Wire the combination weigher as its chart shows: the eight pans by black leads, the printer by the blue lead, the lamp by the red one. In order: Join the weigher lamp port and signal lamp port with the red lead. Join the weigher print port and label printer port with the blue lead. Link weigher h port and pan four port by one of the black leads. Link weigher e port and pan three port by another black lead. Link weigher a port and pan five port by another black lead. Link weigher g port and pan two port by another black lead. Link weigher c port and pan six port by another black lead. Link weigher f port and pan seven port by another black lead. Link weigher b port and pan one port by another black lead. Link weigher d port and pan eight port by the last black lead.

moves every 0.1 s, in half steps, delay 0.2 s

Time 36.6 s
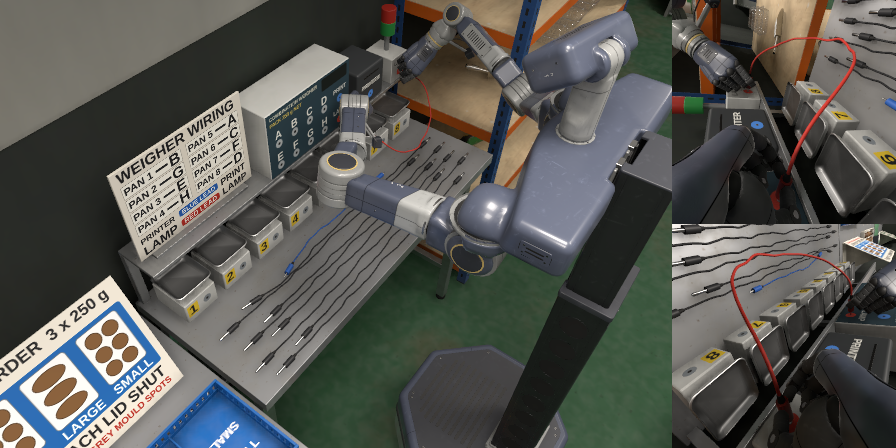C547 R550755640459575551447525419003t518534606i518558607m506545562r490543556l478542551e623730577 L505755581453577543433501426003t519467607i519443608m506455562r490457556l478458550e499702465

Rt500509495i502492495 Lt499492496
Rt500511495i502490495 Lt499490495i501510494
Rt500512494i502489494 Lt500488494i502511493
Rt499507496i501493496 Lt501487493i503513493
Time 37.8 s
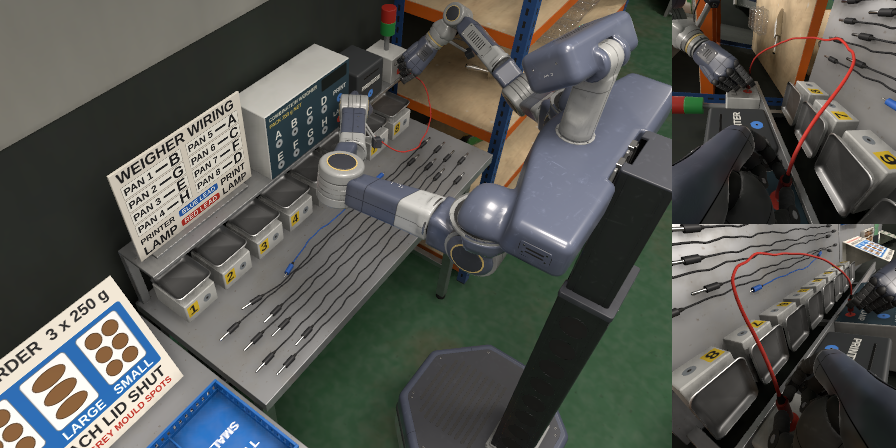C547 R550755640459575551446525419003t518534606i518558608m506545562r490543556l478542551e623730577 L505755581453577543433501426003t518467607i519443608m506455562r490457556l478458550e499702465

Rt501515491i503486491
hold
R497496498 L498498499
R494496501t500514492i502487492 L497498501
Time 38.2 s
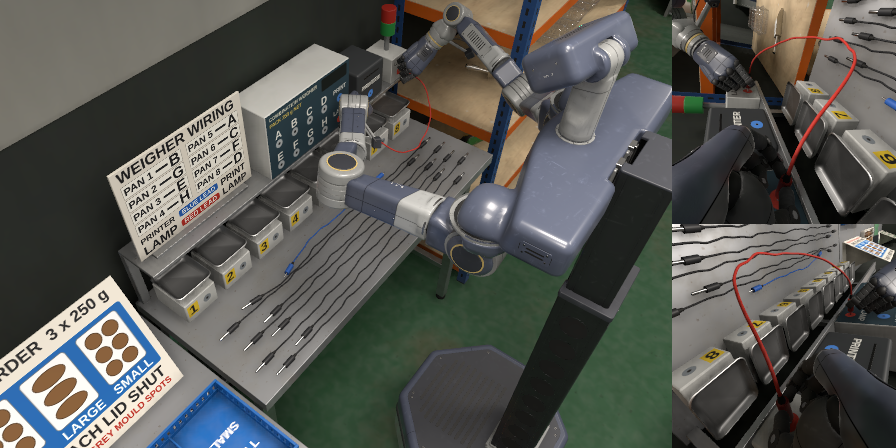C547 R550755640459575551446525419003t518534606i518558608m506545562r490543556l478542551e623730577 L505755581453577543433501426003t518467607i519443608m506455562r490457556l478458550e499702465

R493498503i502487492 L494498501t500491496i501509495
R492500505t500515492 L492498502t500490495i501511494
R490500501 L489500503t500488494i502512493
R487500501 L489500503t500486493i503513492
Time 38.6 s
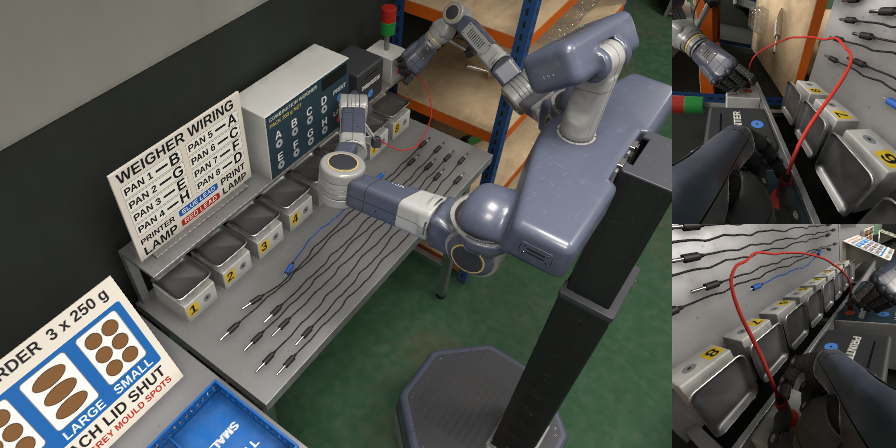C547 R550755641459575551446525420002t518534606i523557607m506545562r490543556l478542551e622729577 L504755582453577543433500426003t519467607i519443608m506455562r490457556l478458550e500703465

R487500501 L490498505t500485492i502515491
R487496501 L491496506t500484491
R488496504
L489498503
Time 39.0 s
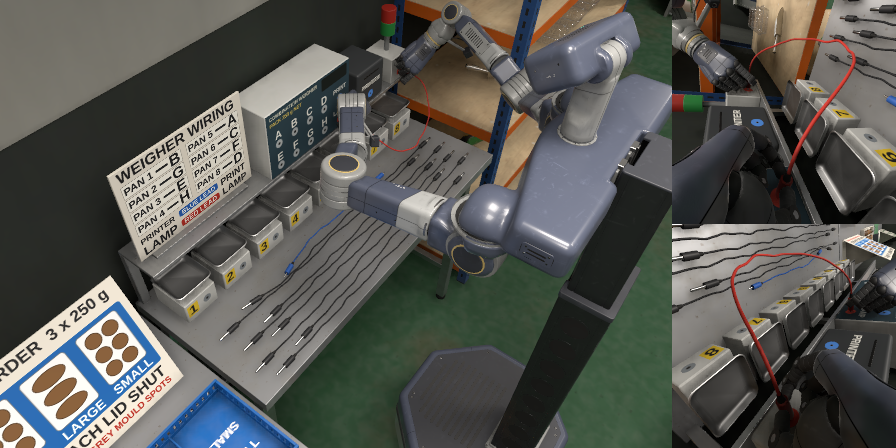C547 R549755642459575551446525420002t518534606i522558607m506545562r490543556l478542551e621728578 L504755582453577543433500426003t519467607i520443608m506455562r490457556l478458550e500704466

R494496499 L493500500
R497496493t500512494 L498500499t499486493i500513492
Rt500505498i499495498 Lt500494497i500506497
R497496493t500499500i500501500 L498498499t500501500i499500500
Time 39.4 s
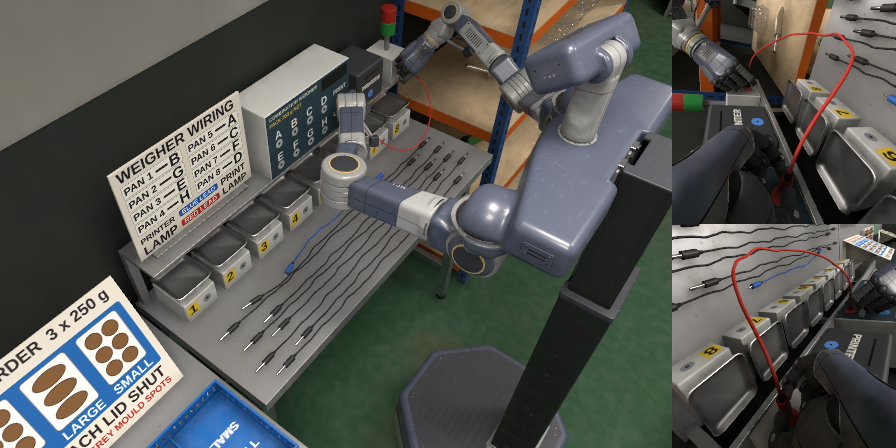C547 R549755642459575551446525420002t518534606i522558607m506545562r490543556l478542551e620727578 L503755583453577543433501426003t519467607i521443608m506455562r490457556l478458550e500704466

Rt500498500i501502500 Lt500502500i499498500
Rt500497500i501503500 Lt500504500i500497500
Rt499496500i500503500 Lt500504500i500496500
Li500496500
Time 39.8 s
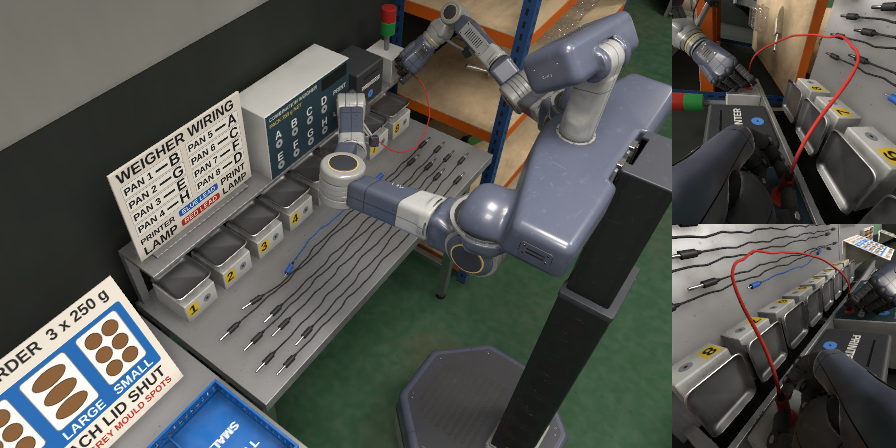C547 R548754641458575551446525420005t519533606i522560608m506545562r490543556l478542551e621728577 L503755583453577543433501426005t520468607i521442608m506455562r490457556l478458550e500704466

Rt500499500 Lt499500500i499496500m500501503r500502502l500501502
Li498497500m500502507r500501504l500501503
R507500493503502502500 L505498492501496506500t498499500m500502508r500502507l501502506
R518502486506506506500 L514500485506492509500i498500500m500501507l501501503
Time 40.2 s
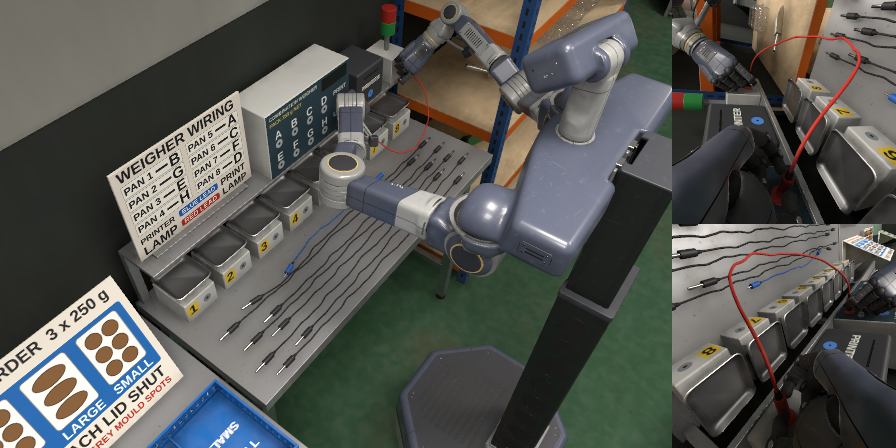C547 R548754641458575551447525419009t518529606i521562608m506545562r490543556l478542551e621728577 L503755583453577543433501426010t519471607i520437608m506456564r490458557l478459551e500704466

R525502483508508510500i500501500m500499503r500499502l500499502 L519500481508490510500m500499505r500500504e501458498
R525500483510506511500t499500500i498502500m500499507r500496504l501498505e539542482 L517500480506492509500m500499503r500500502l500500502e504458500
R517498487505504508500m500499509r500499505l500499503 L514500485504496505500r500500502e505474503
Ri497501500r500499503l501498503 Lm500500501
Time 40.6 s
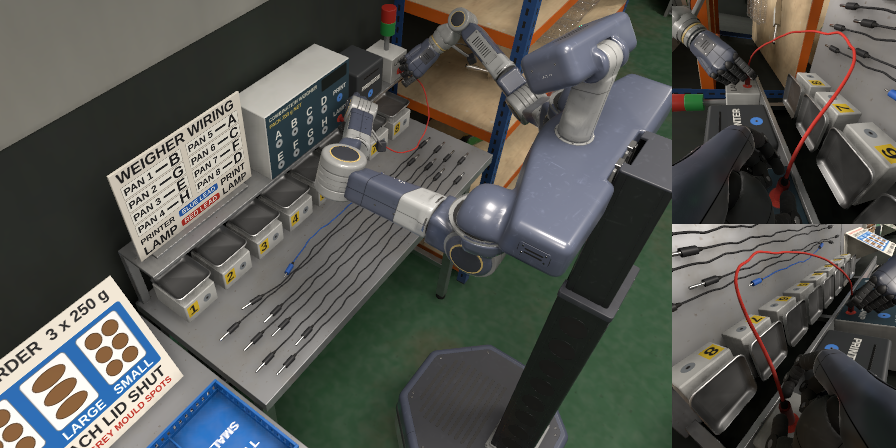C547 R552755639456570557442526423009t518530606i521563608m506544564r490543557l478541552e627735575 L505755581446572543437499422009t518471607i518436608m506457573r490459563l478460555e500697465

Rm500500505r500501504l501498503 Lr500500502l500500502
R498498496 Lr500501501
Ri499500500r500501503l500500502 Lr500501501
Rr500500502l500500502
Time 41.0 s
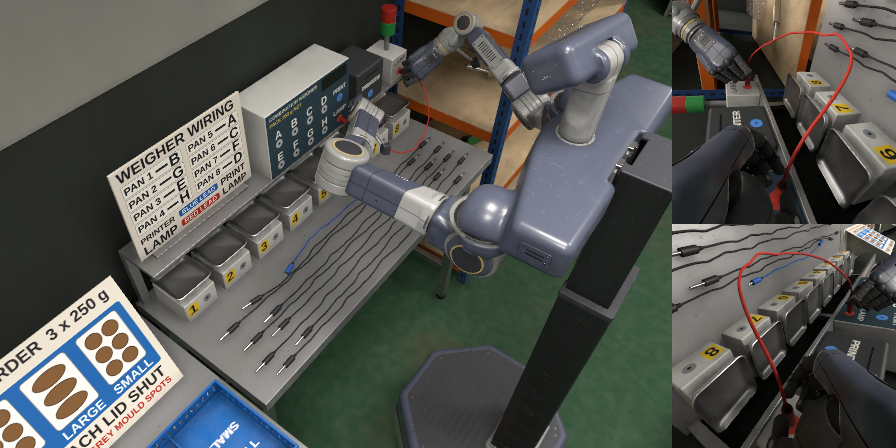C547 R553755639456568558440526424009t517530606i518564608m506543573r490541562l479539557e630738574 L506755580444571543438499421009t518471607i518436608m506457574r490459565l478460558e500694465

Ll501501501
Rr500499501l500500501 L502498497
R501498498r500499501 L502498497
hold
Rr500499501
Rr500500501
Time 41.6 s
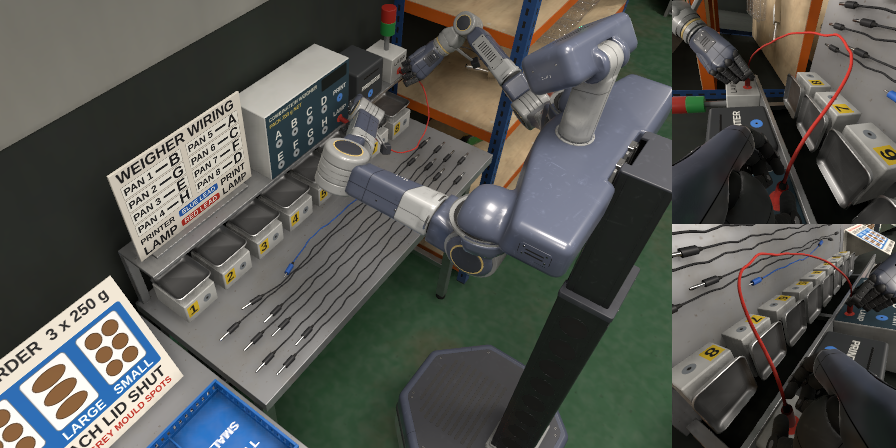C547 R553755639456568558440526424009t517530606i518564608m506543574r490541565l478539559e630738573 L506755580444571543438499421009t518471607i518436608m506457574r490460566l479461560e500694465

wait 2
R498496496 L500500496
Rt500505500i501495500 L499502497t500495500i501505500
hold
R499498497i500495500 Li500505500
Ri500496500 Lt500498500i500504500
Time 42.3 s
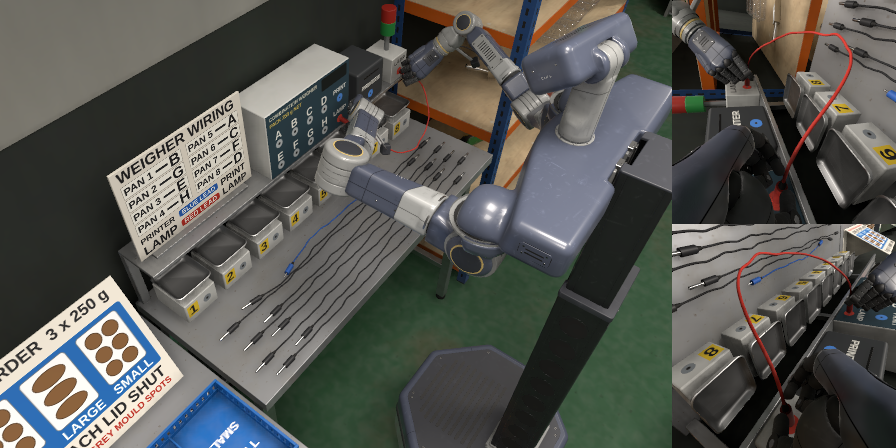C547 R553755639456568558440526424006t517532606i518562608m506543574r490540566l478539559e630738574 L506755580444571543438499421006t518469607i518439608m506457574r490460566l479461560e500694465

Rt500501500
Rt500501500 Lt500498500
hold
Rt501501499i501496498r500500499 Lt500499498i500503498r500500499l500500499
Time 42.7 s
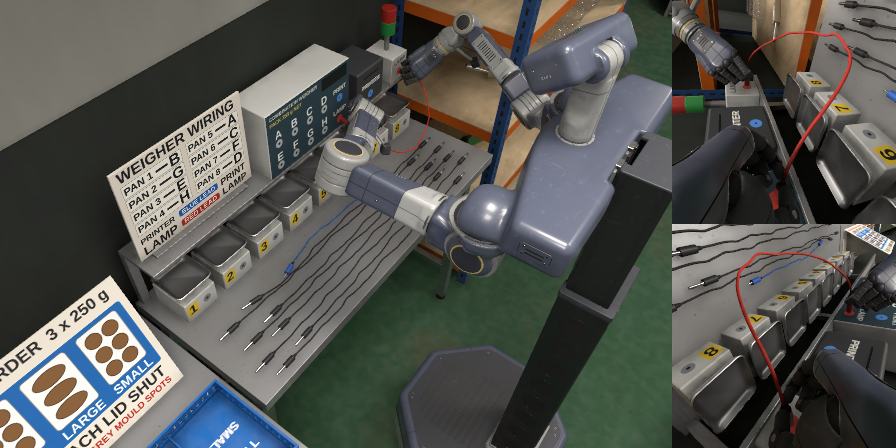C547 R553755639456568558440526424000t517535606i518557608m506543574r490540566l478539559e630738574 L506755580444571543438499421000t518465607i518443608m507457574r490460566l479461560e500694465

R498498499t501502499m500500498r500500497l501501498 L499498497t500495496i501507496m500500497r500500497l500500498
R494498501t500503499i501495498m500500497l501501497 L496498500t501492495i502510495l501500497
R490496505t500504498m500500497r500500497 L491498504t501495498i502507497m500500497r500500497
R486496508i501495498m500500497r500500497l501500498 L487498506i501507497m500500497r500500497l501499497
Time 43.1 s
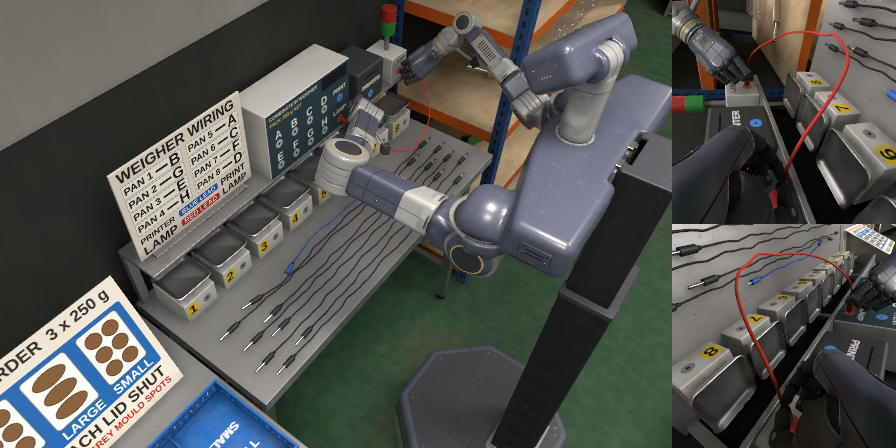C547 R552755639456569558440526424000t518536606i519556607m506543573r490540564l479539558e630738574 L506755580445571543438499422000t517464605i519445607m507457572r490460564l479461558e500694465

R485496509t500505498i501494498m500500497r500500497l500500498 L482500505m500500497r500500497
R485498512t500506498i501494498m500500497r500500497l500500498 L481502504t499496499i500505498m500500497r500500497l500500498
R485498512t499506497i500493497m500500497r500500497l500501498 L479500503502498501500t500498500i501504499m500500497r500500497l500500498
R484498511t499507497m500500497l500501498 L480498506t499498500i500503499m500500497l500500498
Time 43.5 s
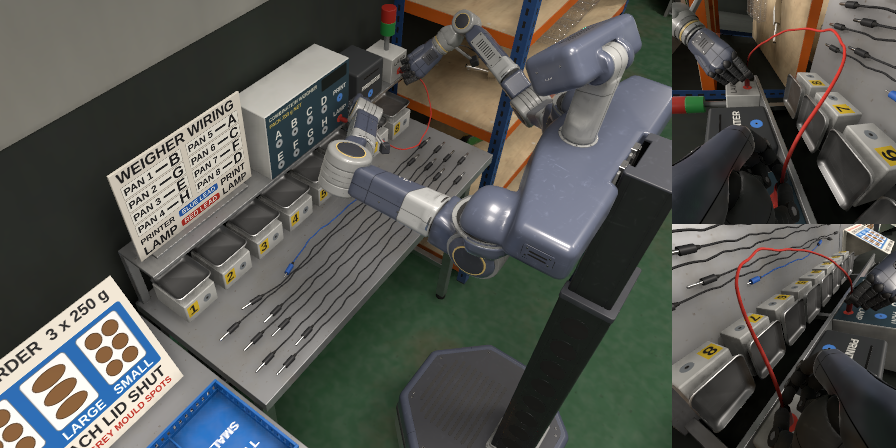C547 R552754639456569558441526424000t519536605i520555606m506543569r490540561l479540555e628737574 L506755580445571544438500422000t519464605i519446607m507456569r490460561l479460555e501695466

R482498510i501492497m500500497r500501497l500501498 Lt499499500m500499498r500499499l500499499
R482500510t499509497l500501498 L481500507i500502500r500498500
Rt499509496i501492497m500501498 Lm500500501l500499501
R484500511t499510496i501491497r500501499 L481502504t499499501m500500502r499499501l500500501
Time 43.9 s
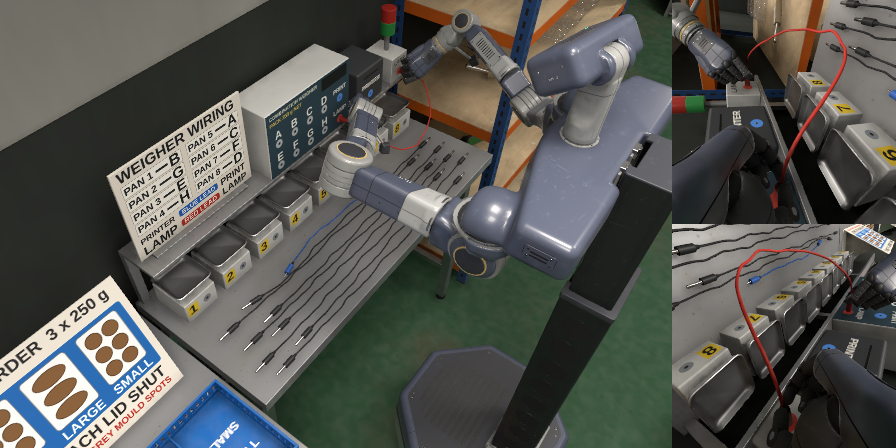C547 R552754639456569558441526424000t520535605i519555605m506544565r490541558l478541552e628736575 L506755581445571544438500422000t519464605i519446607m507456565r490460559l479460553e501696466

Rt498510495 Li500501500m500501503r499500502l500500502
R485498512t498511495i502490497r499502499 L483500501t499500501
L484498499m500500502r500500502
Lm500500502l501501501
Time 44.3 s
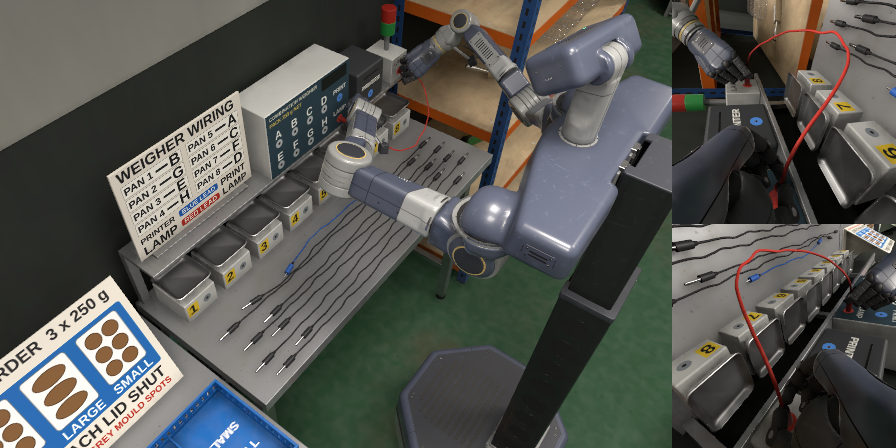C547 R551754640456569558441526424000t521535606i520555606m506544564r490542557l478541551e627736575 L505756581445571544438500422000t518464605i519446607m507456568r490459560l478460555e501696467

Rt497509496i498492497m500501499 Lt499499501i500502500
Rt496507497i496493497 Lt499499500
Rt497506497 Lm500500499r500500499
Ri498493497 L485496502l500500499
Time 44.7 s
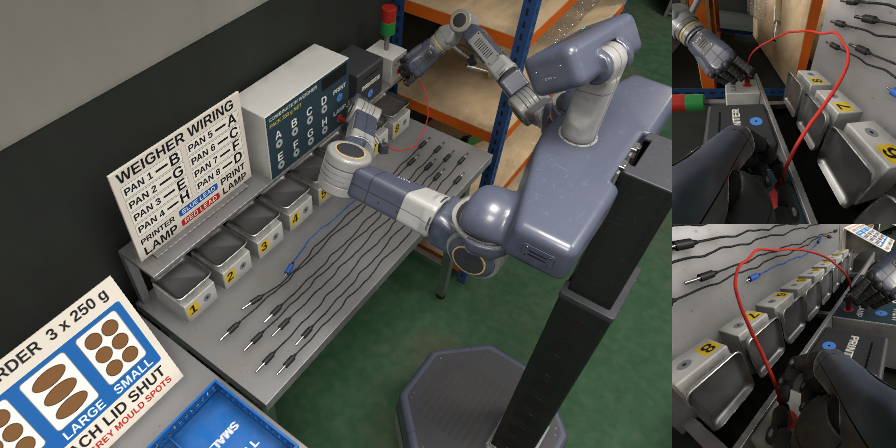C547 R551754640456569558440525424000t521537605i523555607m506545563r490543556l478541551e627736575 L505756581445571544438500422000t518464605i519446607m507457570r490459562l479460556e501696466

Rt499505498
hold
Rt499506498
R493494507 L488498500m500500501r500500501l500500501
R498494503 L493498496t499500501
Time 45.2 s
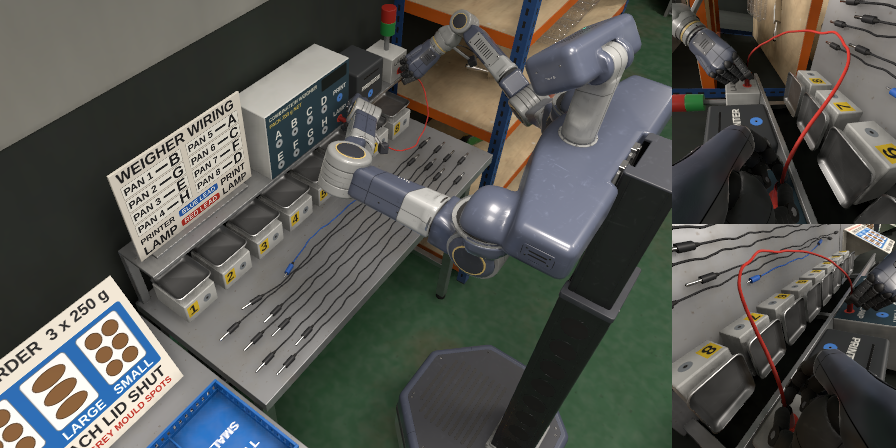C547 R551755639456569557441526424000t519536605i519555606m506545563r490543556l478541551e627736575 L505756581445571544438500422000t518464605i519446607m507457569r490459561l479460555e501696466

R500494500 L499498494
R505496496 L504498490r500500501
R505496496t499504498i501495498m500499502r500500501 L504496490t500501500i500500499m500500501l501500501e501488498
Rt499499500i500501499m500497504r500498504l500500503 Lt500503501i499496499m499500502r500500502l501500502
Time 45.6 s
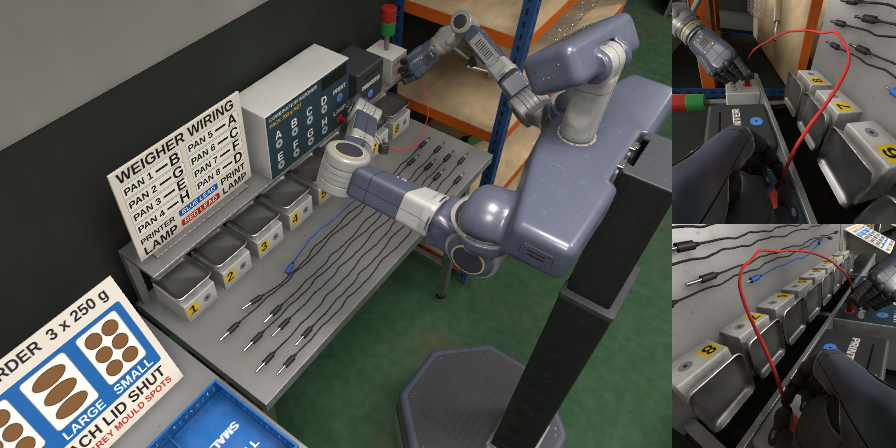C547 R551755639456569558441526424000t519536606i519555607m506545563r490543556l478541551e628737574 L505756581444571544438500421000t518464606i519446608m507457569r490459562l478460556e500695466

Rt499495501i499507500m500499509r500498508l501498507 Lt500505500i499492499m499501503r500500502l501501502
Rt499493502i499509500m500500509r500499504 L503498495t500505500i499492500m500500502r500500502l500500502
Rr500500502 Lm500500502r500500502l500500502
Rt500497500r500500502l500500502 Lm500499502
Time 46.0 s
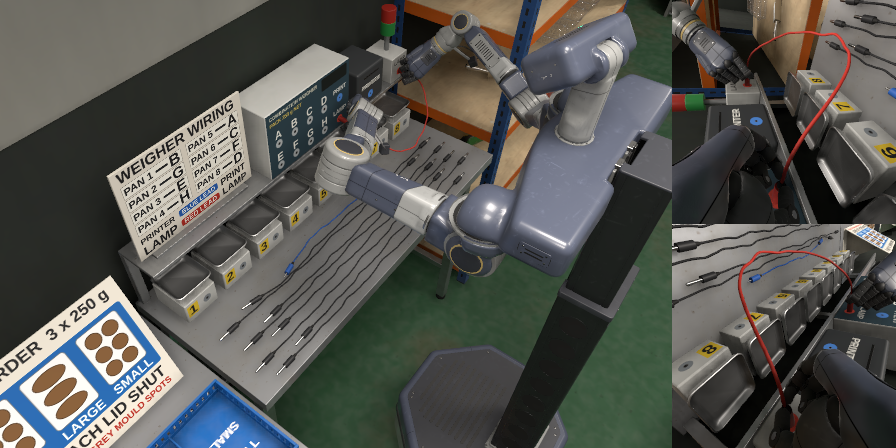C547 R551755639455568558440526424000t518535606i519557607m506543567r490541560l478541554e629738574 L505755580444571543439500421003t517467606i518441607m506457571r490459564l479461558e500694466

Rm500500502 Lr500501501
Rt500500499
R501492494r500500502 L503494495
R502484489 L505486492
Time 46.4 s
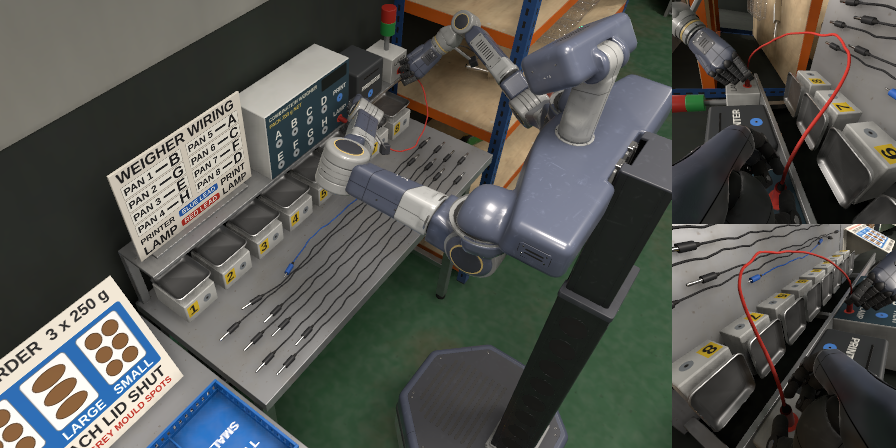C547 R552755639456568558440526424010t518529607i518565607m506544574r490541564l478539559e629738574 L506755580444571543438500421009t517470606i518436608m506457574r490459566l479461560e501694466

R508474484r500499501 L510474485
R518466478 L515466476
R530458474 L521462466
R539454475 L525460457
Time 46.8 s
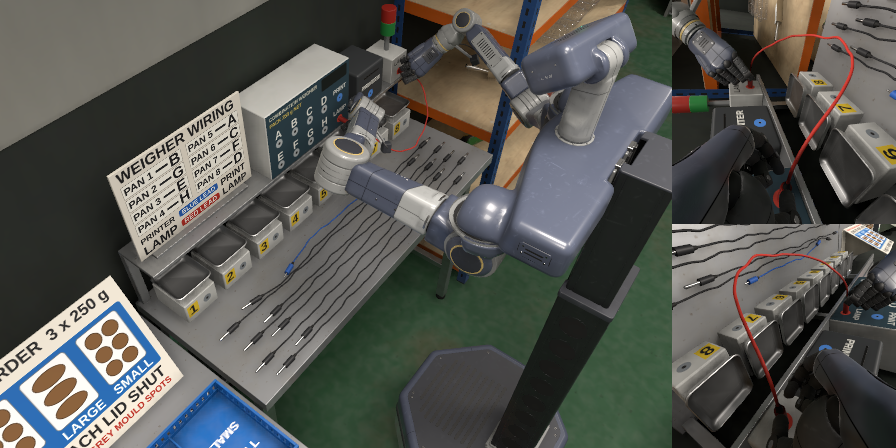C547 R552752638456568558440526424010t517530606i518565608m507544575r490541566l478539559e630738574 L507753579444571544438500421009t517470606i518436608m506456574r490460566l479461560e500692464

R536460476 L522464457e492468471
R529468480 L517472466e497472479
R516482489 L509484478
R505492496
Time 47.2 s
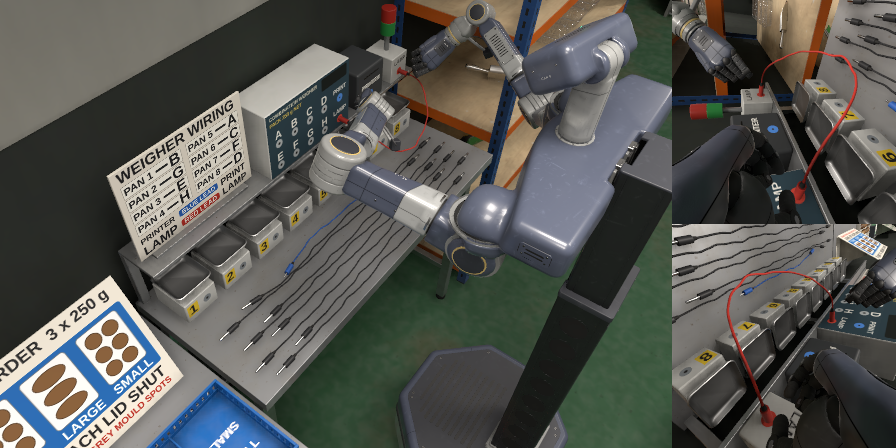C547 R560743633456568558440526424010t517530606i518565608m507544575r490540566l478539559e635738574 L511744571444570544438500421009t517470606i518436608m506456574r490460566l479461560e498685458

hold
L501500498
hold
hold
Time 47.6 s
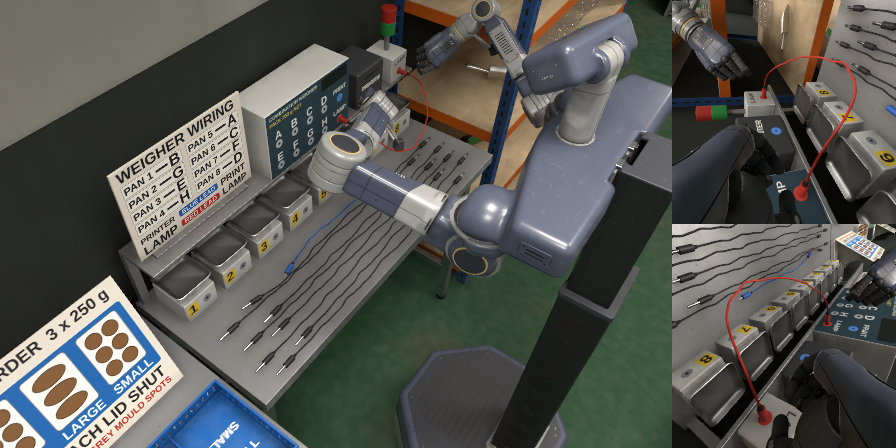C547 R562741632456568558440526424010t517530606i518565608m507544575r490540566l478539559e636737574 L512743569444571544438500421009t517470606i518436608m506456574r490460566l479461560e498683456

R507498485502502501500 L505498484500498500500
R514498474502504501500t500499500 L509496470500494500500t500501500i500499500
R525496459499508502500e528524482 L516494451500490500500
R537492445498512503500i500501500 L523492437500486500500t500502500i500498500
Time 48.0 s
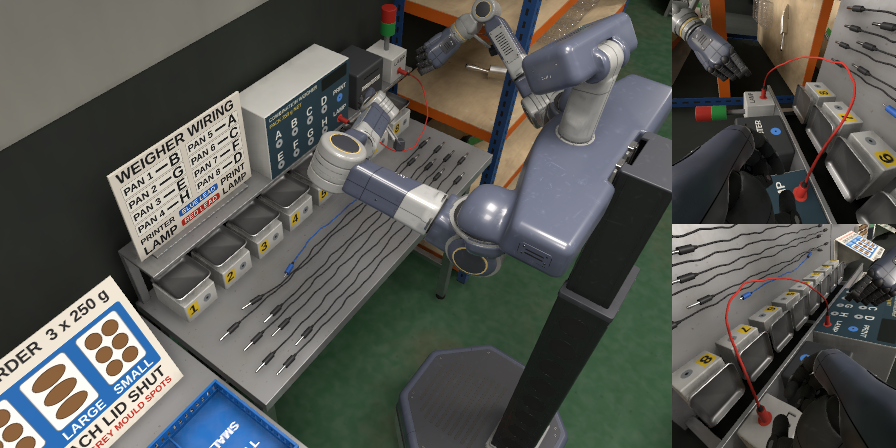C547 R562741631456568558440526424010t517530606i518565608m507544575r490540566l478539559e637738573 L513743568444571543439500421009t517470606i518436608m506456574r490460566l479461560e498683456

R548492431498514503500t500499500 L527492420500482500500
R552492421498516503500t500498500i500502500 L530494410500480500500t500502501e489492465
R551496419497518505500 L522502408500480500500e491494466
R548502419497518505500 L510510412500478500500t500501500e490500468
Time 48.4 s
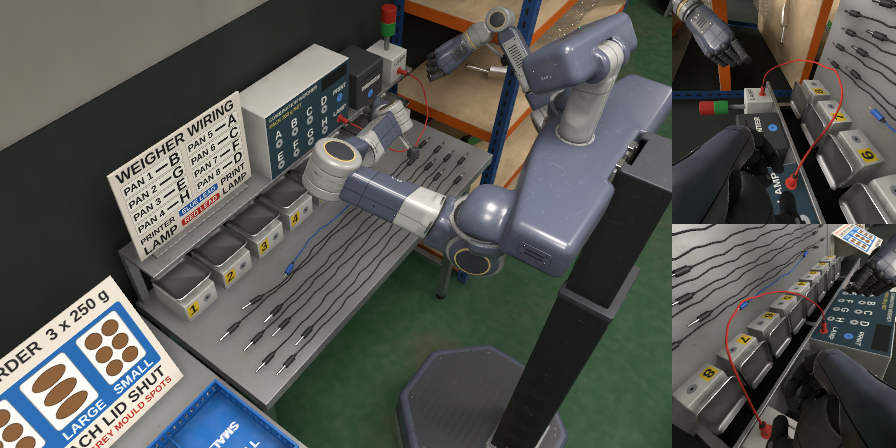C547 R570740620459568561433524430011t518529606i518565608m507544575r490540566l478539559e644746567 L517741555440571537447500415011t518472606i518434608m506456574r490460566l479461560e495682449

R531512425497518505500 L493522418500478500500e490510470
R509526433497520505500 L478534425498478499500e487518468
R489546439497522505500 L464548430498478499500e485528464
R474562444497522505500 L453556433499478502500e486534463
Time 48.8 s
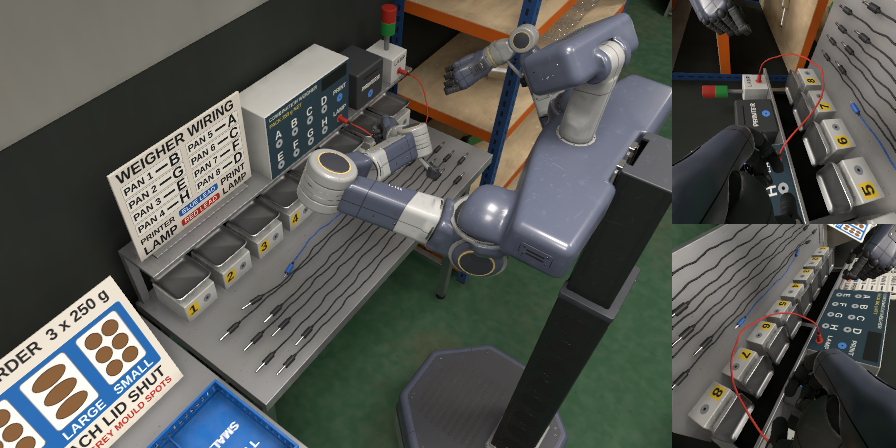C547 R580741603466567566423520439014t518527606i518567608m507544575r490540566l478539559e649757555 L519743535435571528461501408013t518473606i518434608m506456574r490460566l479461560e493682441

R461570450497522505500 L450556436499478502500
R456572454497524505500 L450556436500478500500
R453572454496524507500 L450554436500478500500
R452572453497524508500 L450552436500478500500e495532455
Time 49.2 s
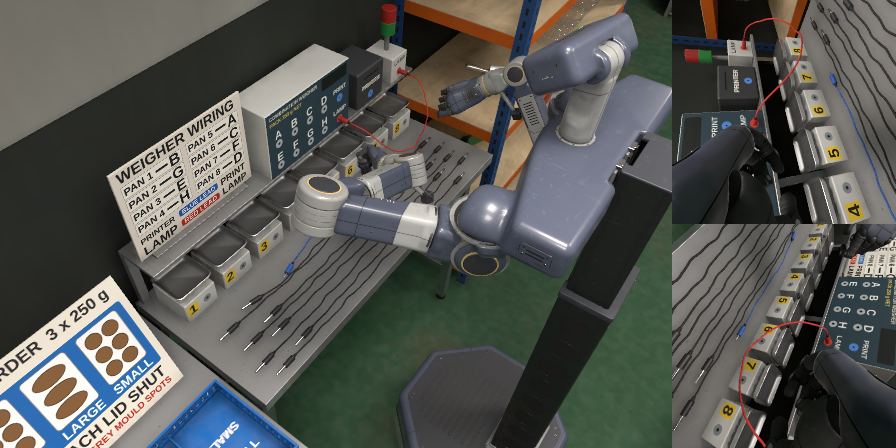C547 R575754592474567569413515453014t518527606i518567608m507544575r490540566l478539559e644770537 L510755520431571516477500403013t518473606i518434608m506456574r490460566l479461560e489689432

R454572452499524506500 L450552436497478501500
R456572454499524506500 L450554436497478501500
R456572458499524506500 L449556438500478500500
R455572462497524505500 L449554438500478500500e505534451
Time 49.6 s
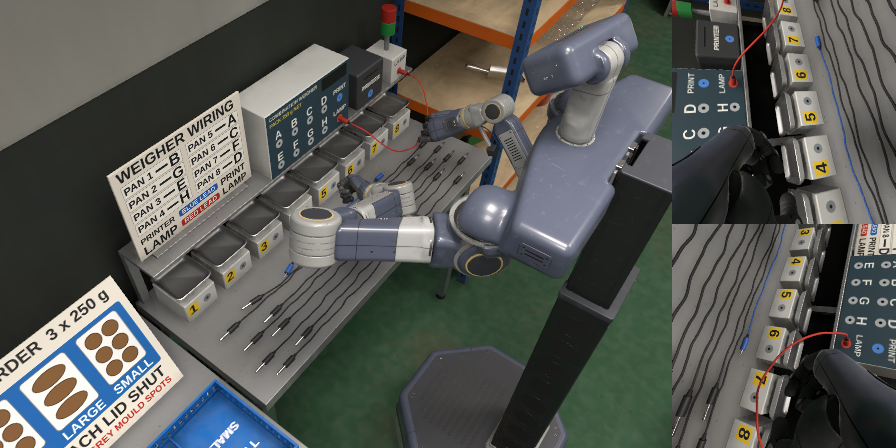C547 R565770582484568572405510470014t518527606i518567608m507544575r490540566l478539559e633778510 L499767506430571504494500400013t518473606i518434608m506456574r490460566l479461560e488698421

R451566472497522505500e481484432 L447554445500480500500e506526461
R445560487499520506500e489488469 L446554459500482500500e506528471
R441550503500516504500e501502522 L447552479500484500500
R443542516500512504500e528520591 L448550493500486500500
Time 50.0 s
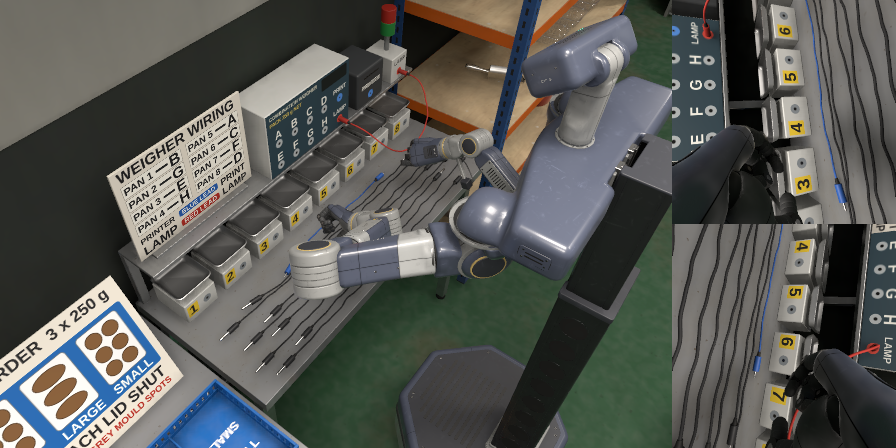C547 R555785574494569572401505487014t518527606i518567608m507544575r490540566l478539559e627777488 L487779492430571493510500401013t518473606i518434608m506456574r490460566l479461560e489705410

R454534521498508503500e560516653 L454542502499490502500
R466526521499506502500 L465532507499492502500
R472518522499506502500 L470526507500494500500
R467514519499506502500 L471526505500494500500
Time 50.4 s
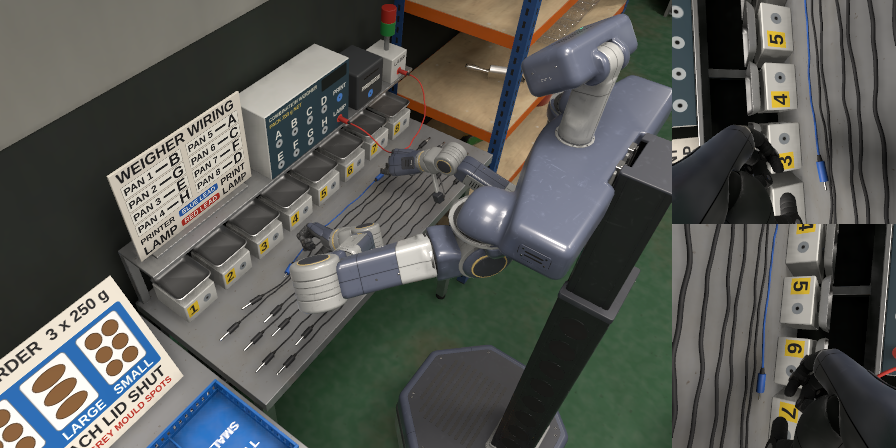C547 R542795575499570572400502497014t518527606i518567608m507544575r490540566l478539559e632779505 L475791489431571485521500402013t518473606i518434608m506456574r490460566l479461560e490712409

R461516521499506502500 L465530504502494501500
R456518522500506504500 L459536505502494501500
R461516518500506504500 L463530503500494500500
R475512510 L477520502500496500500
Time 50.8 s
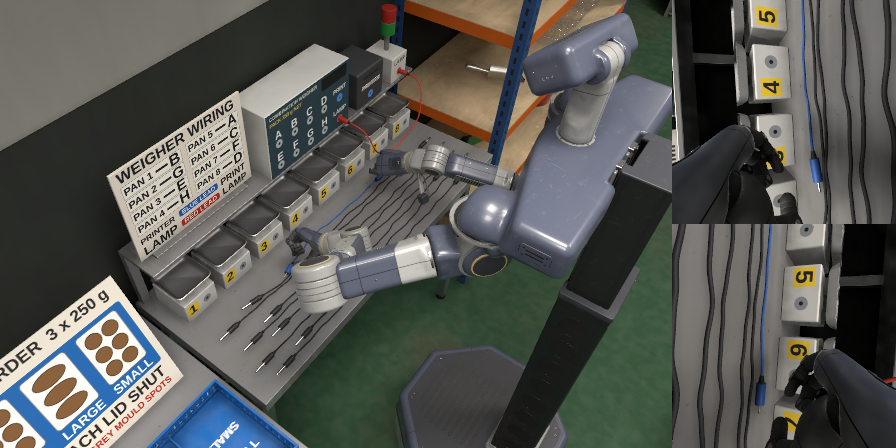C547 R534799580503570571400502502014t518527606i518567608m507544575r490540566l478539559e633776528 L467797490432571482525500403013t518473606i518434608m506456574r490460566l479461560e490717411

R488506504500502500500 L490510501e500504512
hold
hold
L501498498500498500500
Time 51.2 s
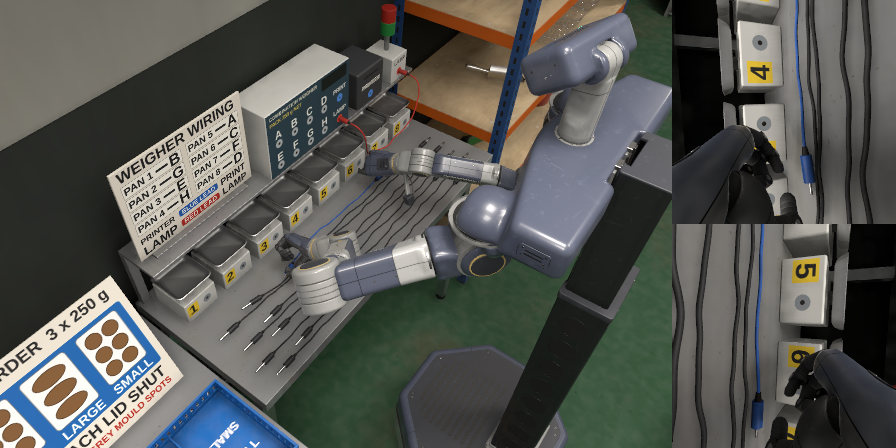C547 R528802583504571571400500505014t518527606i518567608m507544575r490540566l478539559e628773535 L461803491432571480529500404013t518473606i518434608m506456574r490460566l479461560e490720413

hold
L502500501500500500500
hold
hold
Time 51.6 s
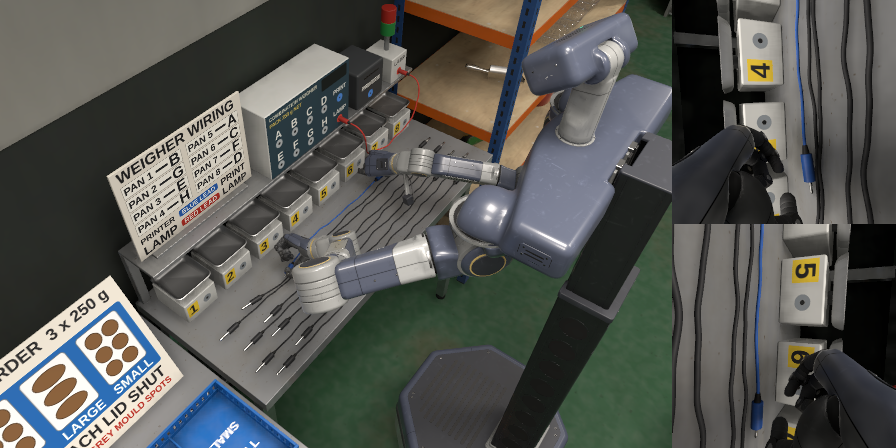C547 R528802583504571571400500505014t518527606i518567608m507544575r490540566l478539559e628773535 L461803491433571479530500404013t518473606i518434608m506456574r490460566l479461560e490719414

R503500502
hold
hold
R506506506 L506504506
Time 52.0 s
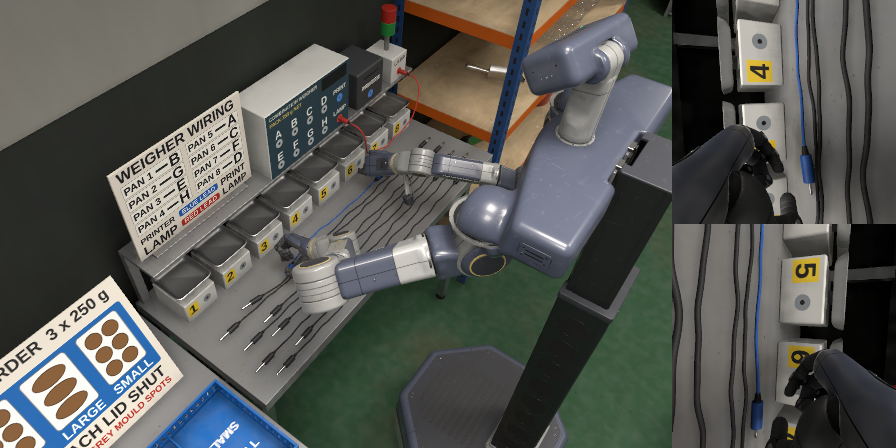C547 R528802583504571571400500505014t518527606i518567608m507544575r490540566l478539559e628773535 L461803491432571479529500404013t518473606i518434608m506456574r490460566l479461560e490719414

R509512508 L509510513
R509520508 L508520514
R507528507 L505528510500498500500
R500526507502506501500 L501526510500492500500
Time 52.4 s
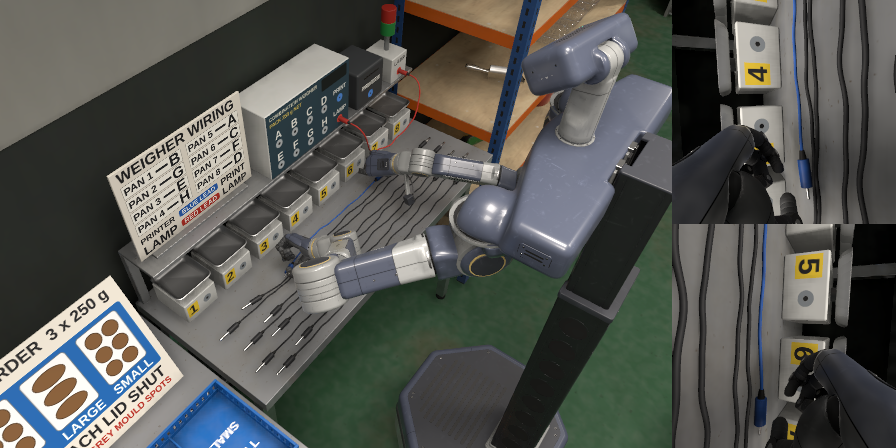C547 R529804584504571571400500505014t518527606i518567608m507544575r490540566l478539559e629773534 L462804492433571479529500404013t518473606i518434608m506456574r490460566l479461560e490721415

R494518506500510500500t500501500 L494516510500484500500
R490508505500514500500 L490506512500476500500
R487502506500516500500 L489502514502472501500i500501500e505518545
R487500506499518502500t500503499i500497499m500500499r500500499 L490500515502470501500t500499500
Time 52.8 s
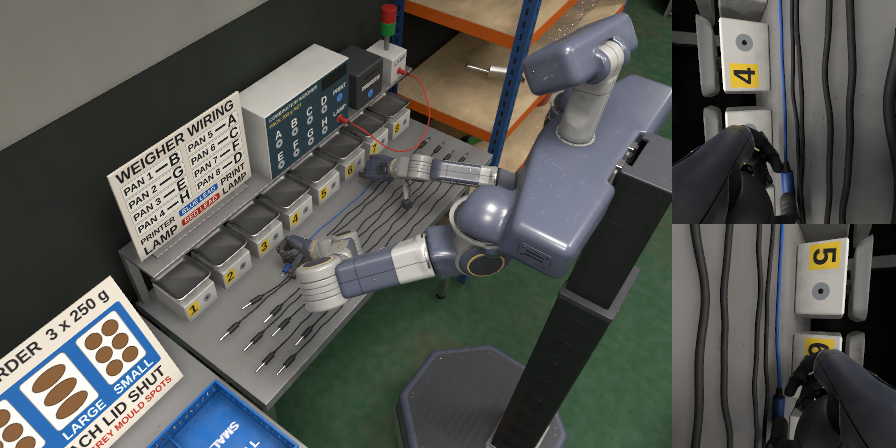C547 R529809586507571571400500509014t518527606i518567608m507544575r490540566l478539559e627774534 L461809495434571475535500406013t518473606i518434608m506456574r490460566l479461560e491726420

R488500504501518503500t499500500i499500500r500500501 L490498515500470500500
R491502504502514501500t500502499i500497499r500501500 L493500512500474500500t500497499i500503499m500500499r500500499l500500499
R492504505500512500500t500499500i500501500r500500501 L495504508500478500500t499500500i500501500m500500501r500500501l500501500
R496506502t500501500i500498500r500500499 L498506503t500499500m500500501
